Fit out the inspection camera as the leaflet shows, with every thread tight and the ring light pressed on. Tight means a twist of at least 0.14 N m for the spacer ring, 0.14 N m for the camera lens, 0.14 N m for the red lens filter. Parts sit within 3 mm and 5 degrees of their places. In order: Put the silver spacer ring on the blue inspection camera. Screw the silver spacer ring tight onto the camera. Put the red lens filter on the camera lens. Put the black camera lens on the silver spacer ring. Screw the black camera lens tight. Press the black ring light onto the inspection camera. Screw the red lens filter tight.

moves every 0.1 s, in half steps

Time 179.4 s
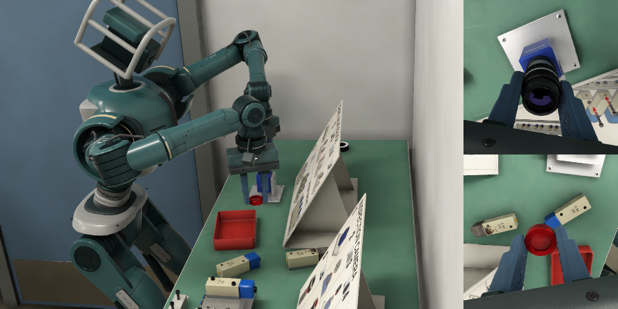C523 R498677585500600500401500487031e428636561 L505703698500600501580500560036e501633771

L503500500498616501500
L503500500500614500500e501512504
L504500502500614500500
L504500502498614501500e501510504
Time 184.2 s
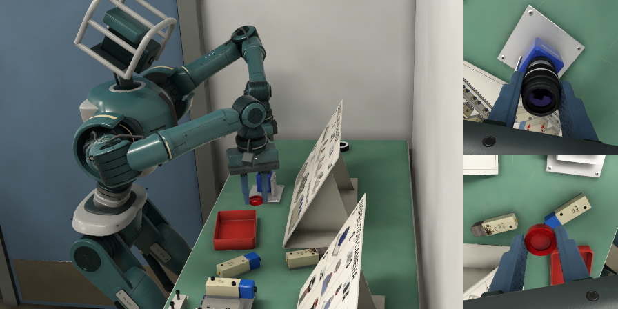C523 R498677585500600500401500487031e428637561 L505704699500600501494499600036e500630771

L503500497500618500490
L503500497498618501500e504514505
L503500497497618500500
L503500497499618498500
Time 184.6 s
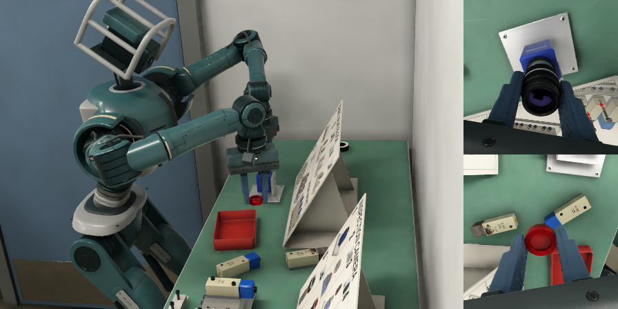C523 R498677585500600500401500487031e428637561 L505704698500600501574500567036e501633771

L504500499500618500500
L504500499498616501500e503512503
L504500499498618501500
L504500499500618500500
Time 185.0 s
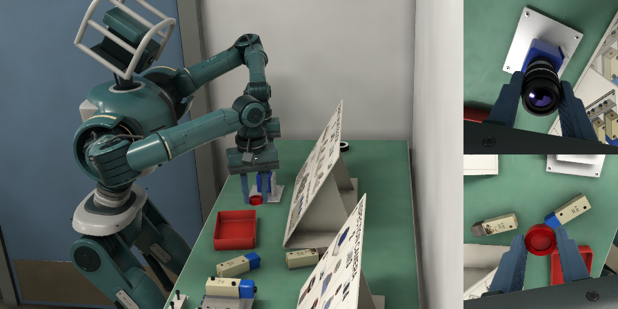C523 R498677585500600500401500487031e428637561 L505704698500600501599500486036e502636772

L504500499498618501500
L504500499498618501500e503512503
L506500500500616500500
L504500499500616500500
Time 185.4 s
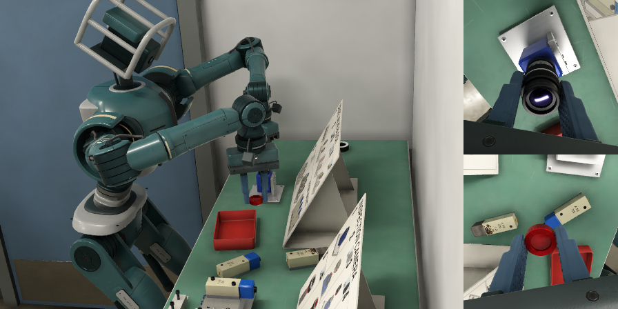C523 R498677585500600500401500487031e428636561 L505704698500600500552500415036e503639773

L506500498500618500500e503510500
L506500498500620500500
L506500498500618500500
L506500498500616500500e503510500
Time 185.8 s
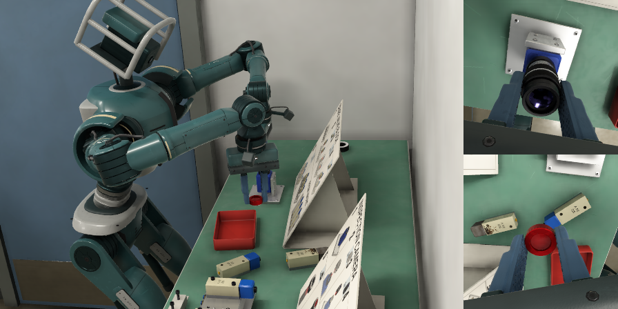C523 R498677585500600500401500487031e428636561 L505704698500600500467500406036e503642773

L506502498500618500500
L506502498500610500500
L506500498500568500500
L505500496500524500500
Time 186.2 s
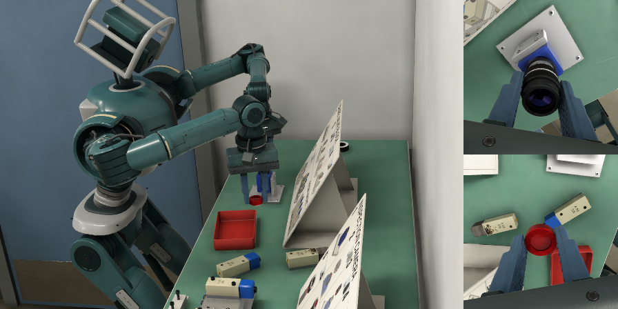C523 R498677585500600500401500487031e428636561 L505704698500600500413500451036e504644773

hold
hold
L505500496499486498514
L505500496499464498513e499492498
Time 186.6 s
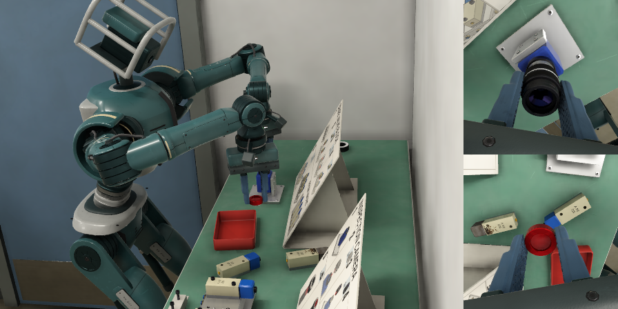C523 R498677585500600500401500487031e428636561 L505704698500600500414500449038e504644773

L503502497500430500500
L500500500500400500500
L500500500500386500500e497488500
L500500500500384500500
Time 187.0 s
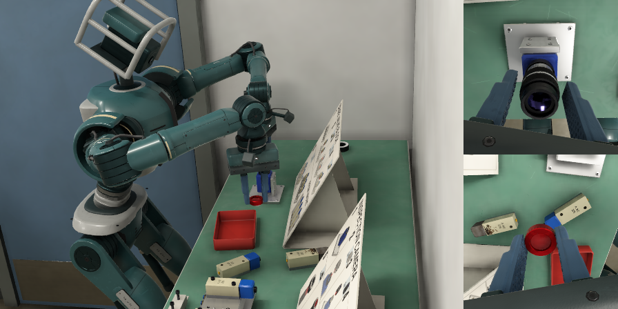C523 R498677585500600500401500487031e428636561 L506704698500600500466500406049e503642773

L500500500500384500500
L500500500500384500500e497486500
L500500500500382500500
L500498500500382500500
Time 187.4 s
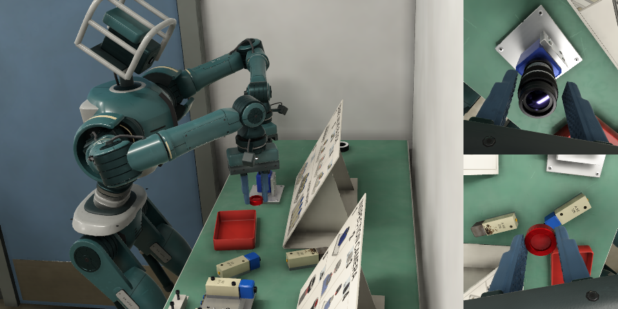C523 R498677585500600500401500487031e428637561 L506704698500600500552500414049e503640772

L501500502500382500500e496486501
L501500502500384500500
L500500500500382500500
L500500500500382500500e497484500
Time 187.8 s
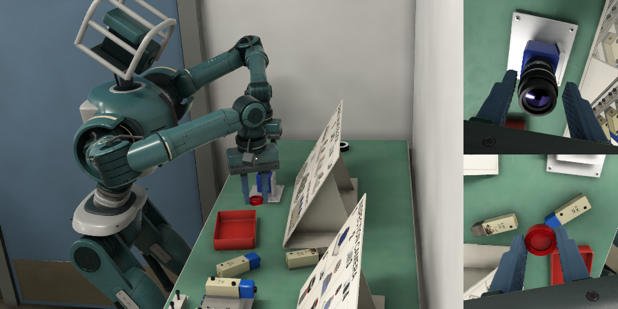C523 R498677585500600500401500487031e428637561 L506704698500600501599500487049e502637772

L500500500499384498500
L500500500499384498500
L500502500500382500500e496484495
L500500500501384502500
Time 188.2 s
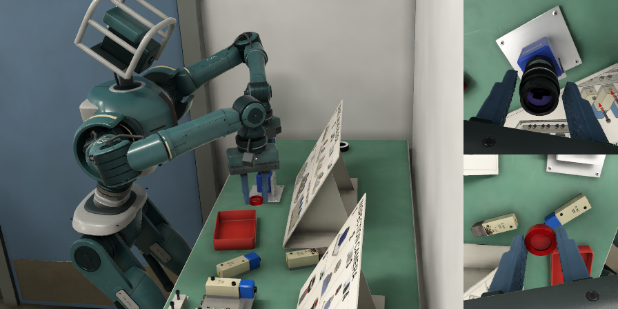C523 R498677585500600500401500487031e428636561 L506704698500600500572500569049e501634772

L500498500500382500500
L500500500500384500500e493482495
L500500500500384500500
L499498498500384500500
